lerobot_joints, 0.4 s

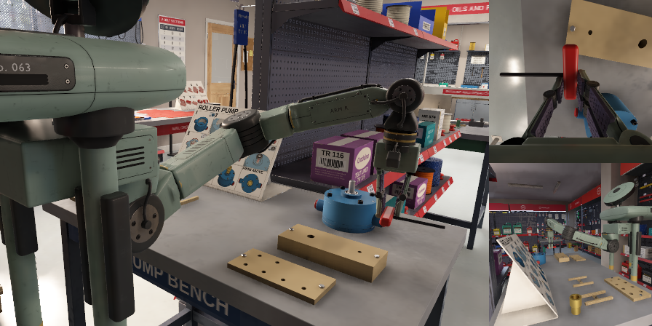R joints -4 108 76 79 -105 -107 -90, 662 -342 114, 1 1 -100, -17 98 1, 21. Torso joints 595. Base. Camera -161 -561 399, 78 58 -24, 61 -79 3
{"j1.pos": -3.6, "j2.pos": 107.7, "j3.pos": 76.4, "j4.pos": 79.3, "j5.pos": -105.1, "j6.pos": -106.6, "j7.pos": -89.9, "grip.pos": 18, "t1.pos": 594.9, "forward.pos": 0.0, "left.pos": 0.0, "turn_left.pos": 0.0}

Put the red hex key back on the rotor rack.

{"j1.pos": -2.9, "j2.pos": 108.4, "j3.pos": 75.6, "j4.pos": 78.8, "j5.pos": -104.5, "j6.pos": -108.6, "j7.pos": -74.4, "grip.pos": 0, "t1.pos": 593.7, "forward.pos": 0.0, "left.pos": 0.0, "turn_left.pos": 0.0}
